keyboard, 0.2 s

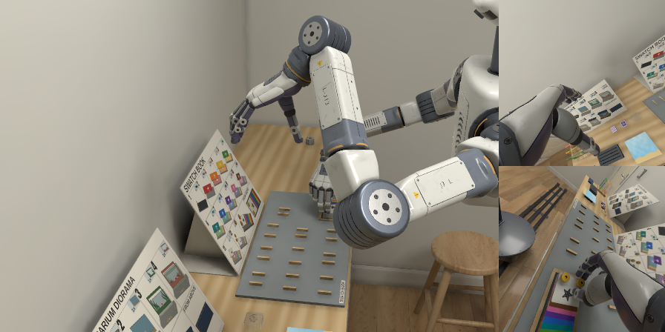R 228 967 1753, 0 100 0, -38 0 -92, 21, tips 15 29 125, 24 64 125, 6 65 125, -10 40 66, -22 39 60. L 27 466 1132, 0 100 0, 98 0 -19, 96, tips 15 12 123, 21 -106 124, 4 -106 125, -13 -107 122, -28 -104 102. Base. Camera 1015, -1 42 91, 100 2 0

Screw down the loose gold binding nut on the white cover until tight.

R> q17 x2 thumb -1 3 1 index 0 -2 0 middle 0 -2 0
